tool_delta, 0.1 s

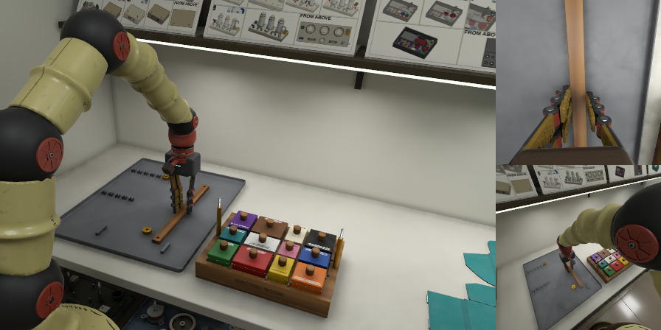R -155 658 1010, 0 100 0, 95 0 -32, 23. Base. Camera 1545, 3 45 89, 100 -6 0

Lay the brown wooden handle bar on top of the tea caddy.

R500503471500500503477 B500500500
